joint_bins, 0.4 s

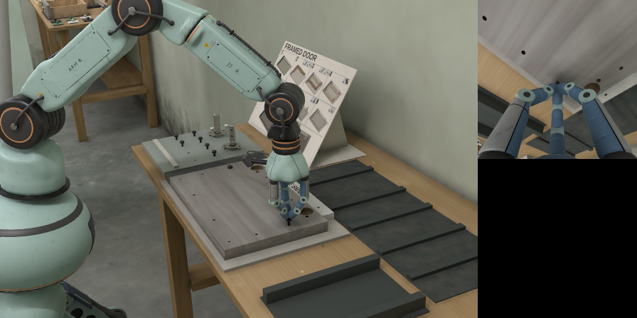R joints 35 38 85 6 49 -54, 447 -333 54, 0 -1 -100, 97 26 0, 0, tips 0 -7 147, 6 4 147, -5 3 147. Torso joints 255. Base. Camera -71 -1340 699, 34 84 -41, 92 -40 -5

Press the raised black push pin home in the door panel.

128 130 129 128 125 128 0 128 128 128 128 128 128 128 128 128 128 128 128 128
